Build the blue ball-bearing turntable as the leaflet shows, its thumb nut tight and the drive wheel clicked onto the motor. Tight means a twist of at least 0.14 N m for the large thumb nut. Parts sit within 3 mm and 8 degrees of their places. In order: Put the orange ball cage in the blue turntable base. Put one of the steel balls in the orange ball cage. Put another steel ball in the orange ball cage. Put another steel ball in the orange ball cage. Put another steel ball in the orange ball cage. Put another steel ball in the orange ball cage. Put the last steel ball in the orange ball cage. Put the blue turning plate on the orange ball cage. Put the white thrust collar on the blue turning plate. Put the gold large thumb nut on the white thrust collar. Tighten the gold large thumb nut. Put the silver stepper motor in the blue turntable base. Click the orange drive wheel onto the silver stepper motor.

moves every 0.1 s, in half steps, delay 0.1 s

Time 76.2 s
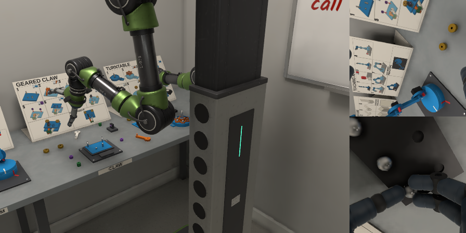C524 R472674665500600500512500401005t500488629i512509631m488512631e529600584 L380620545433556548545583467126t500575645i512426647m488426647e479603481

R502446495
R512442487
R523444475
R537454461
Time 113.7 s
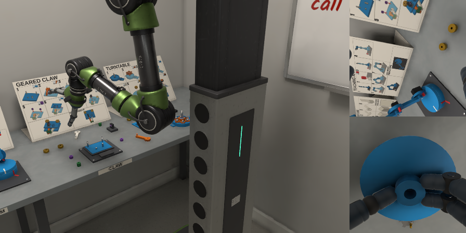C524 R548657688500600501444500417023t500481628i512521630m488520631e547601587 L380620545432556548545583467126t500575645i512426647m488426647e479603481

R452488435
R452488435498494501500
R450486435498494501500
R450484435500492500500
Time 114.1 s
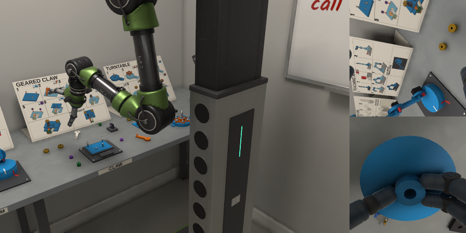C524 R540655677500600501447501415023t500480628i512521630m488520631e546604576 L380620545432556548545583467126t500575645i512426647m488426647e479603481

R448482436500492500500
R448484434
R446484435501494502500
R448488434
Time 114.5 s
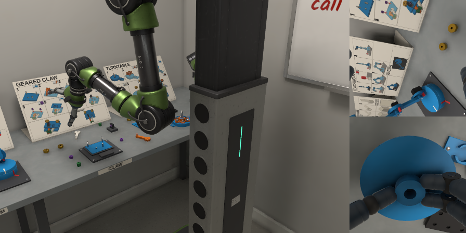C524 R531652666500600501451501413023t500480628i512521630m488520631e547605568 L380620545432556548545583467126t500575645i512426647m488426647e479603481

R452492435498496501500
R456496433498496501500t500506498m500492496
R455498431
R454498428500496500500
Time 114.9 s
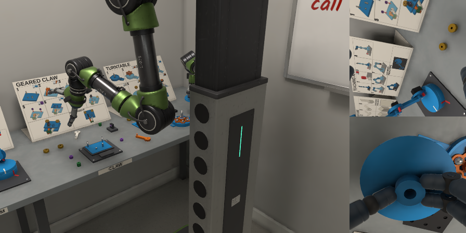C524 R523651655500600501453501412023t500480628i512521630m488520631e549605560 L380620545432556548545583467126t500575645i512426647m488426647e479603481

R453498430
R453500430498496501500
R453502432
R453504432498496501500
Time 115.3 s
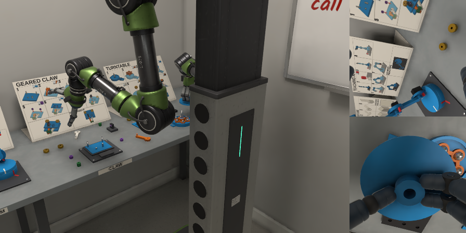C524 R515650643500600501455501411023t500480629i512521630m488520631e553605555 L380620545432556548545583467126t500575645i512426647m488426647e479603481

R460508438
R465514447
R479520465
R489524483
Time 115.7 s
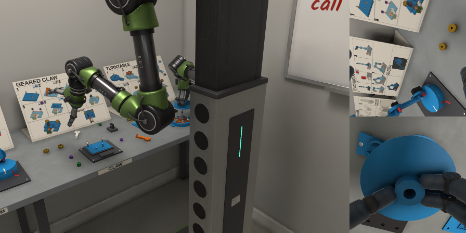C524 R507652633500600501456501410023t500480629i512521630m488520631e557604552 L380620545433556548545583467126t500575645i512426647m488426647e479603481

R498518494
R499510498501498502500
hold
hold
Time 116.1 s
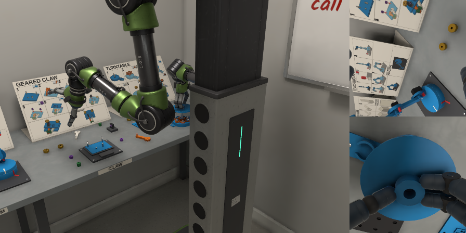C524 R506655631500600500457500410023t500480629i512521630m488520631e558604552 L380620545433556548545583467126t500575645i512426647m488426647e479603481

R502498499
hold
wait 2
R503498501
hold
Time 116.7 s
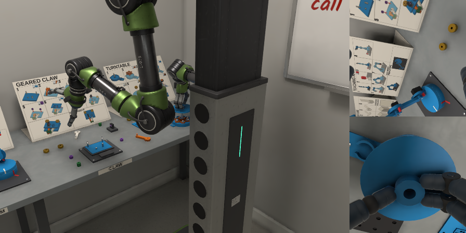C524 R506655631500600501457500410023t500480629i512521630m488520631e558604551 L380620545433556548545583467126t500575645i512426647m488426647e479603481

hold
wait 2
R500500500
R498502501
R496504501500502500500
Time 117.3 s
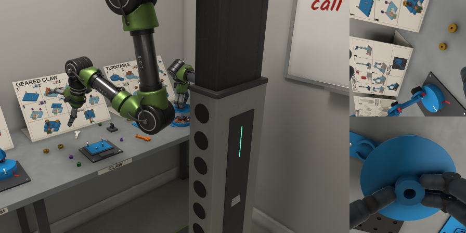C524 R506656631500600501457500410023t500480629i512521630m488520631e558604551 L380620545433556548545583467126t500575645i512426647m488426647e479603481

R496504501497502499500
R498506501
R500508500
R499510498
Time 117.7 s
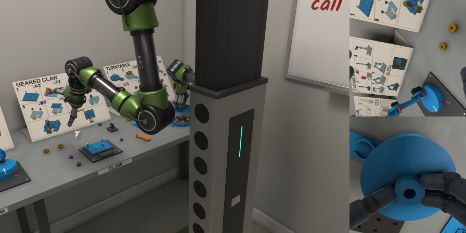C524 R505657631500600500456500410023t500480629i512521630m488520631e557604553 L380620545433556548545583467126t500575645i512426647m488426647e479603481

R499510498
R499510498
R500510500
R500510500
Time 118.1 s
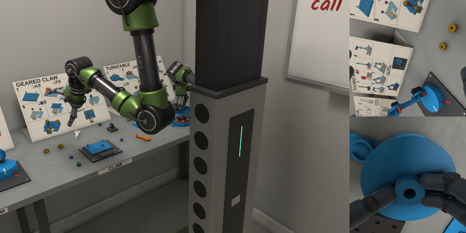C524 R505659631500600499456500410023t500480629i512521630m488520631e556604553 L380620545433556548545583467126t500575645i512426647m488426647e479603481

R500508500
R502506499
R502504499
hold
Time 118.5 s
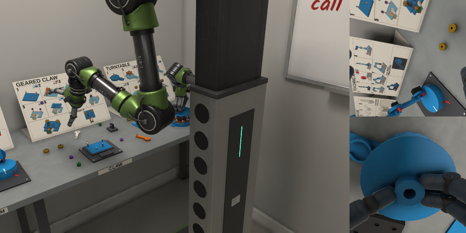C524 R505660632500600499456500410023t500480629i512521630m488520631e556604553 L380620545433556548545583467126t500575645i512426647m488426647e479603481

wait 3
R503498497
hold
R503500497
R503502497
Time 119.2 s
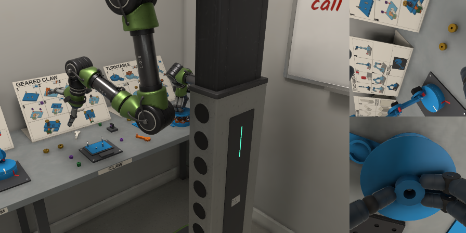C524 R505661631500600499456500410023t500480629i512521630m488520631e556604553 L380620545433556548545583467126t500575645i512426647m488426647e479603481

R501504497
R501504497
R501504497
R502504499
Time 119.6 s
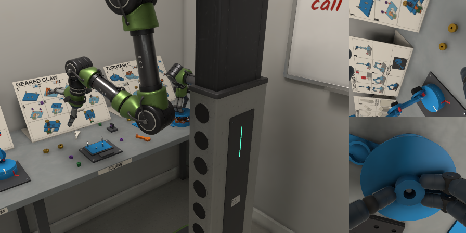C524 R505661631500600499456500410023t500480629i512521630m488520631e557604553 L380620545433556548545583467126t500575645i512426647m488426647e479603481

R502506499
R502508499
R501510497
R501512497
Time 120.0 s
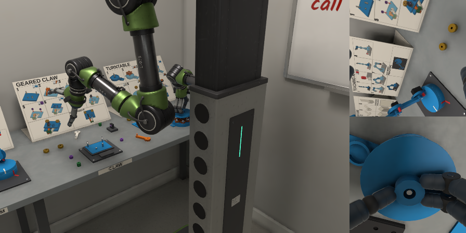C524 R505662631500600500456500410023t500480629i512521630m488520631e557604553 L380620545433556548545583467126t500575645i512426647m488426647e479603481

R501512497
R502510499
R502508499
R502508499
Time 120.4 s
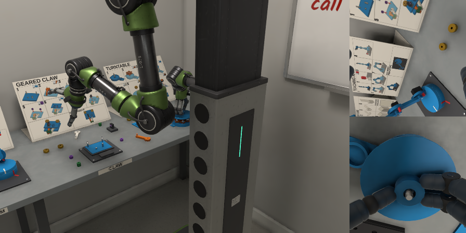C524 R505665631500600499456500410023t500480629i512521630m488520631e557604553 L380620545433556548545583467126t500575645i512426647m488426647e479603481

R504510499
R504510499
R504508499
R501506497
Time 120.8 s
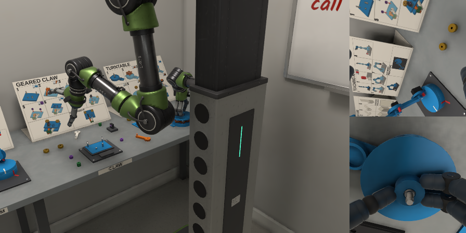C524 R505666631500600500456500410024t500480629i512521630m488520631e557604553 L380620545433556548545583467126t500575645i512426647m488426647e479603481

R501504497
R501504497
hold
R501502497
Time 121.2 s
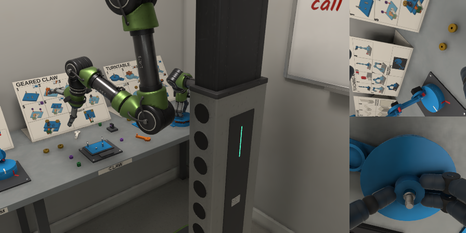C524 R505667631500600500456500410023t500480629i512521630m488520631e556604553 L380620545433556548545583467126t500575645i512426647m488426647e479603481

R502502499
R502504499
R502504499
R501504497
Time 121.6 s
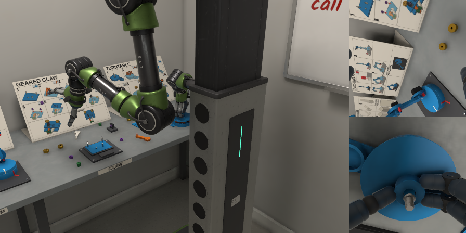C524 R505668631500600499456500410024t500480629i512521630m488520630e556604553 L380620545433556548545583467126t500575645i512426647m488426647e479603481

hold
R502498499
hold
hold
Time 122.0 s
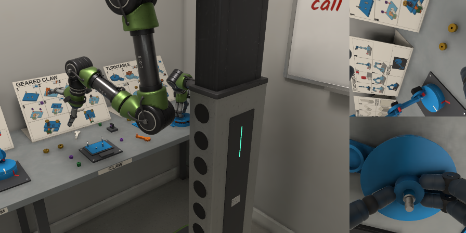C524 R505668631500600499456499410024t500479629i512520630m488520630e556604553 L380620545433556548545583467126t500575645i512426647m488426647e479603481

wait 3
Rt500505499i500495498m500495498
Rt500501499i500499499m500498499
Rt500499500i500501500m500501500
Rt500498500i500502500m500502500
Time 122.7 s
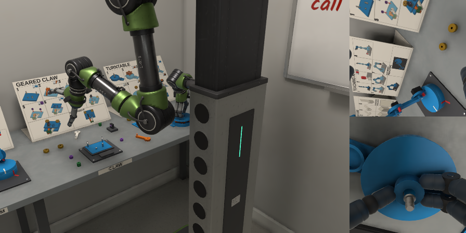C524 R505668631500600499456500410024t500479630i512521630m488520630e556604553 L380620545433556548545583467126t500575645i512426647m488426647e479603481

Rt500497500i500504500m500504500
Rt500496500i500504500m500505500
Rt500496500
hold
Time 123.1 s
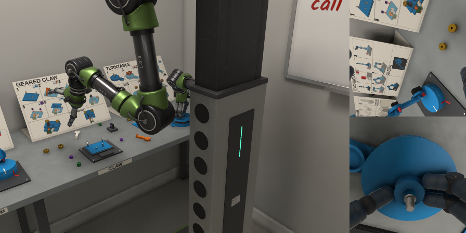C524 R505668631500600500456500410031t500476630i512524630m488524631e556604553 L380620545433556548545583467126t500575645i512426647m488426647e479603481

hold
hold
hold
R501488497
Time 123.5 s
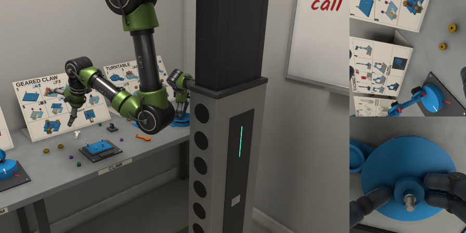C524 R505668631500600500456500410036t500473630i512526630m488526631e556604553 L380620545433556548545583467126t500575645i512426647m488426647e479603481

R499474498
R499454498
R502440499
R512430504
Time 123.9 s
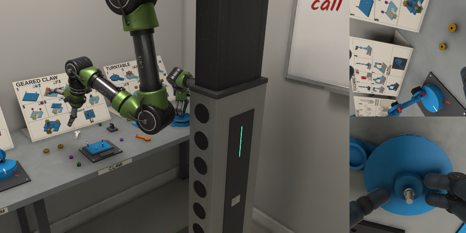C524 R505665631500600500456500410036t500473630i512526630m488526631e557604553 L380620545433556548545583467126t500575645i512426647m488426647e479603481

R525428510
R546450521
R564476534500502500500
R579496541
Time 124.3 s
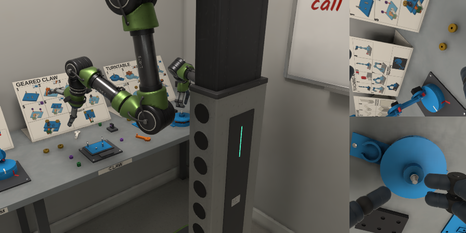C524 R508653633500600500456500410036t500473630i512526630m488526631e557604552 L380620545433556548545583467126t500575645i512426647m488426647e479603481

R583502546
R585504545t500503499i500498500m500498500
R583504546502502499500t500502500
R584506543t500503498i500498499m500498499
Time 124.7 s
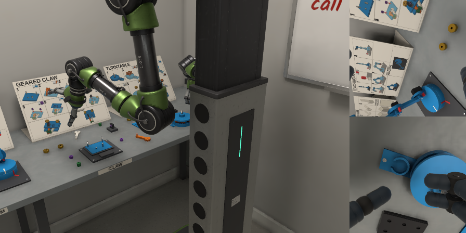C524 R522653641500600499456499410035t500474629i512525630m488526631e555604550 L380620545433556548545583467126t500575645i512426647m488426647e479603481

R584508541t500500501i500499500m500499500
R583508539
R581506540502502499500t500499501
R582504542
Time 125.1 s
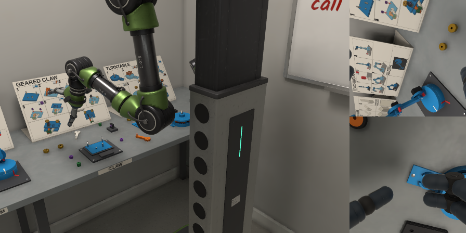C524 R536655648499600499455499411032t500475630i512524630m488524630e552604550 L380620545433556548545583467126t500575645i512426647m488426647e479603481

R583504546
R582506548501502497500
R580508549
R579508547
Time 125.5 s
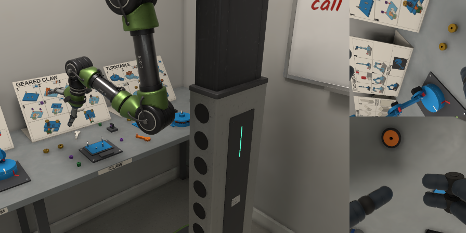C524 R549656656499600500454499411032t500475630i512524630m488524630e550605555 L380620545433556548545583467126t500575645i512426647m488426647e479603481

R581508547502502499500
R583510544
R583510544
R583510544502502499500
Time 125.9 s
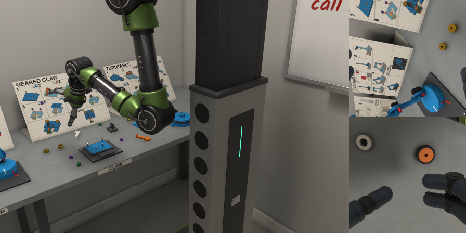C524 R563658665500600500453500412032t500475630i512524630m488524630e549605563 L380620545433556548545583467126t500575645i512426647m488426647e479603481

R580512543
R562524530
R541538519
R520542508
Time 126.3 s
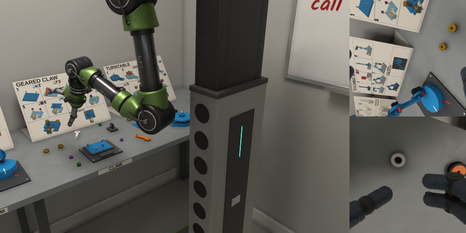C524 R576660672500600500452500412032t500475630i512524630m488524630e551604572 L380620545433556548545583467126t500575645i512426647m488426647e479603481

R509538501
R504522499
R501510497
hold
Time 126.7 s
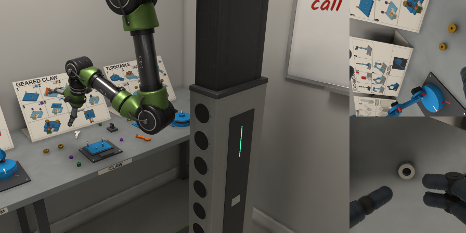C524 R578667673500600500452500412032t500475630i512524630m488524630e552604573 L380620545433556548545583467126t500575645i512426647m488426647e479603481

hold
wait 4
R499498496
hold
hold
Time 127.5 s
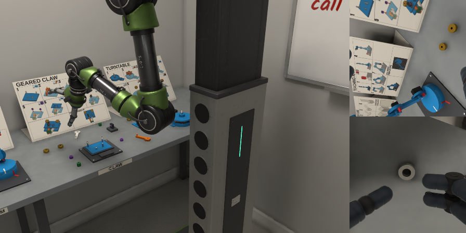C524 R578667673500600501452500412032t500475630i512524630m488524630e552604573 L380620545432556548545583467126t500575645i512426647m488426647e479603481

R501498497
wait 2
R501500497
R502506499
R502510499
R504512500
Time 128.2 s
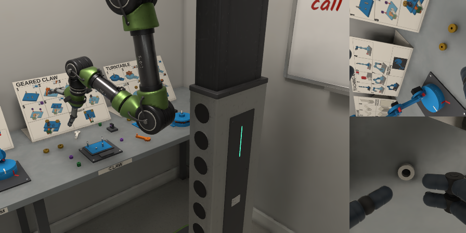C524 R578668673500600501452500412032t500475630i512524630m488524630e552604573 L380620545432556548545583467126t500575645i512426647m488426647e479603481

R506512500
R507510502
R504510500
R503510501
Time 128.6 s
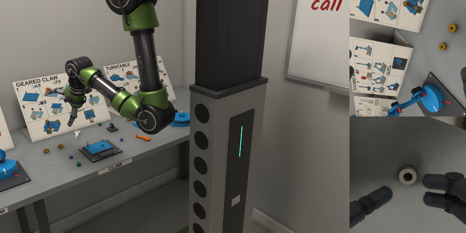C524 R579670674500600500452500412032t500475630i512524630m488524630e552604574 L380620545433556548545583467126t500575645i512426647m488426647e479603481

R502512499
R501512497
R501514497
R501514497
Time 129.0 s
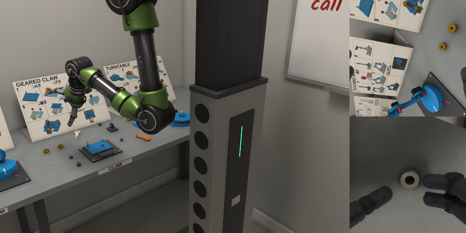C524 R579672674500600500452500412032t500475630i512524630m488524630e552604574 L380620545432556548545583467126t500575645i512426647m488426647e479603481

R501514497
R501514497
R499512498
R499510498
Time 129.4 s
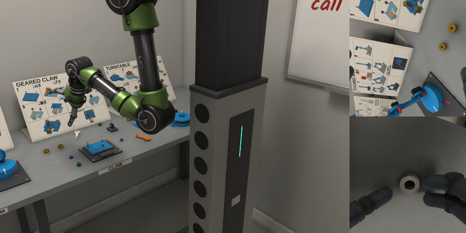C524 R580675674500600500452500412032t500475630i512524630m488524630e552604575 L380620545432556548545583467126t500575645i512426647m488426647e479603481

R499508498
R499506496
R499504498
R499502498
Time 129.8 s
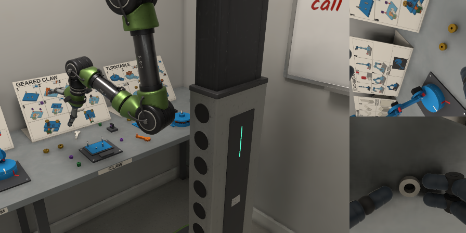C524 R579676674500600501452500412032t500475630i512524630m488524630e553604575 L380620545432556548545583467126t500575645i512426647m488426647e479603481

R501502497
R501502497
R501502497
hold
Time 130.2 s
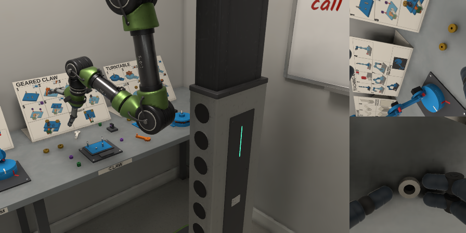C524 R579677674500600501452500412032t500475630i512524630m488524630e553604575 L380620545432556548545583467126t500575645i512426647m488426647e479603481

R500500500
R502502499
R501502497
hold
R501498497
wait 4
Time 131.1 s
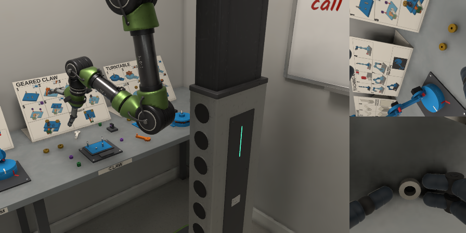C524 R580678674500600501452501412032t500475629i512524630m488524630e553604575 L380620545433556548545583467126t500575645i512426647m488426647e479603481

hold
Rt500505500i500495500m500495500
hold
Rt500505500i500495500m500495500
Rt500505500i500495500m500495500
Rt500505500i500495500m500495500
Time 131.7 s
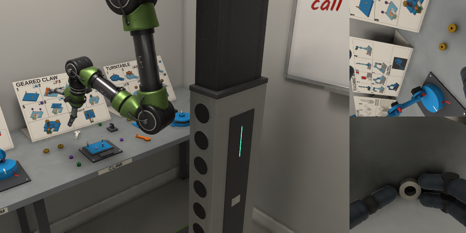C524 R580678674500600501452500412023t500480629i512519630m488519630e553604576 L380620545432556548545583467126t500575645i512426647m488426647e479603481

Rt500505500i500495500m500495500
Rt500501500i500500501m500499500
Rt500502499i500499499m500499499
Rt500504497i500497498m500497498
hold
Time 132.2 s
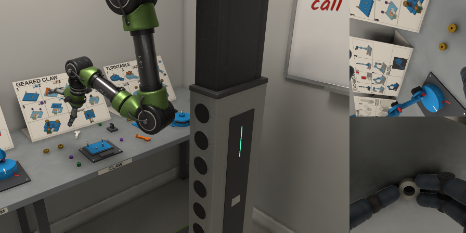C524 R580678674500600501452500412016t500483630i512516631m488516631e553604576 L380620545432556548545583467126t500575645i512426647m488426647e479603481

Rt500504498i500496498m500496498
hold
hold
R499488496500502500500
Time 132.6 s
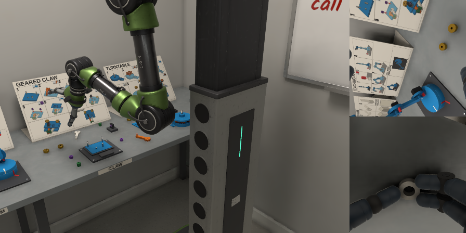C524 R580678674500600501452500412015t500484629i512516631m488516631e553604576 L380620545432556548545583467126t500575645i512426647m488426647e479603481

R500476496
R499458496
R497446497498502501500
R491438493
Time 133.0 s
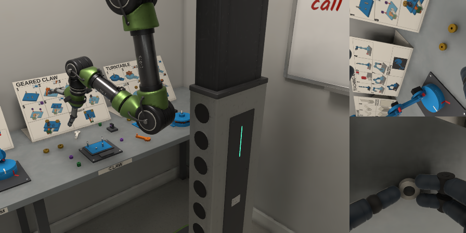C524 R579673674500600500452500413015t500484629i512516631m488516631e552604575 L380620545432556548545583467126t500575645i512426647m488426647e479603481

R481436490498502501500
R467444480
R453454473
R442468466
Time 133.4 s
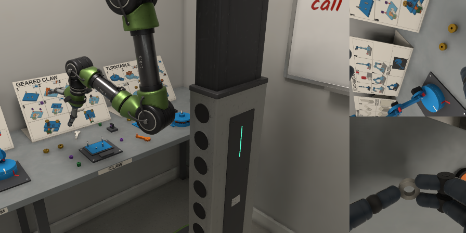C524 R576664672500600500451500413015t500484629i512516631m488516631e552604572 L380620545432556548545583467126t500575645i512426647m488426647e479603481

R437476464
R434482461500498500500
R431482459
R433480459
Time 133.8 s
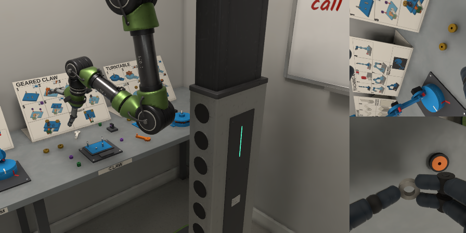C524 R565660666500600500451500413015t500484629i512516631m488516631e550605565 L380620545432556548545583467126t500575645i512426647m488426647e479603481

R433480459
R434480461
R433482463498498501500
R434484465
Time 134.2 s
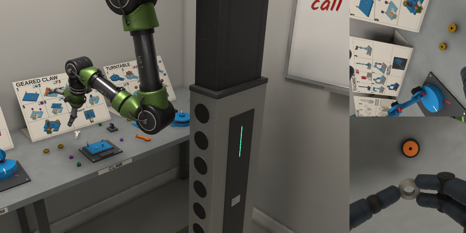C524 R554656659500600500451500413015t500484629i512516631m488516631e549605558 L380620545432556548545583467126t500575645i512426647m488426647e479603481

R434484465
R433482463501498502500
R433482459
R431484459
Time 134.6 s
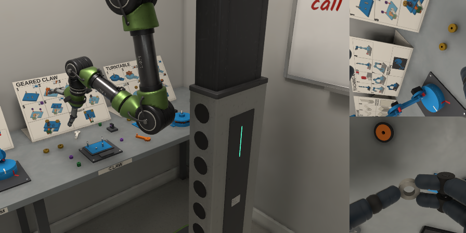C524 R542654653500600500452500412015t500484629i512516631m488516631e550605554 L380620545432556548545583467126t500575645i512426647m488426647e479603481

R431488457500498500500
R429492458
R430494460498498501500
R430498460
